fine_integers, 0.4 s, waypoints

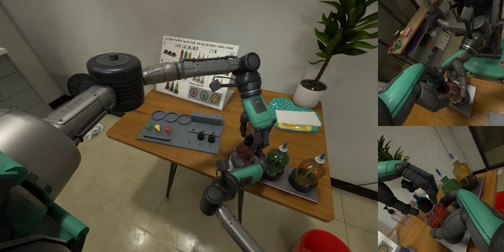R 502 38 838, 93 27 -25, 28 -96 0, 55, tips 15 9 125, 23 77 126, 6 79 125, -10 43 55, -22 42 50. L 506 43 894, -1 0 -100, 66 75 0, 39, tips 15 -20 125, 24 -74 126, 6 -74 125, -10 -41 66, -21 -39 59. Base. Head 27 39. Camera 128 39 1303, 61 35 -71, 45 -89 -5
50217,3789,83816,-23345,-3349,-17997,5453,1522,850,12468,2334,7743,12556,601,7864,12487,-1018,4346,5550,-2196,4171,5050,50598,4316,89352,-11045,-29324,15,3945,1529,-1970,12470,2427,-7412,12567,631,-7417,12523,-1026,-4065,6553,-2131,-3926,5927,0,0,0,4699,6791

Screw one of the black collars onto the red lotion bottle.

50132,3831,83740,-23371,-3427,-17960,4009,1546,2405,12372,2220,7113,12515,577,7219,12319,-1032,4375,5527,-2123,4089,5111,50508,4495,89352,1754,-31351,117,4065,1538,-1960,12471,2426,-7417,12565,632,-7404,12446,-1026,-4063,6610,-2156,-3930,5876,-15,-49,-9,4690,6791
